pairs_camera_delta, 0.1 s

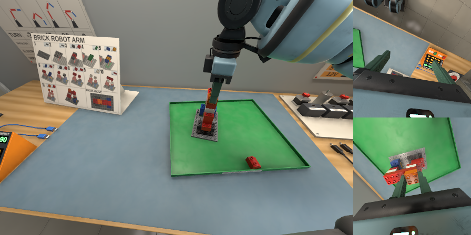R 117 -68 370, 0 70 71, -26 69 -68, 31. L -364 -7 76, 0 70 71, -100 7 -6, 110. Base. Head -5 45. Camera 368, 0 -70 -71

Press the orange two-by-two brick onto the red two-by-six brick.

R: position x=+0 y=+9 z=+9 rotation rx=-0.1 ry=-0.1 rz=-0.1 grip=-29 | L: position x=+0 y=+0 z=+1 | base forward=+0 left=+0 turn_left=+0.0
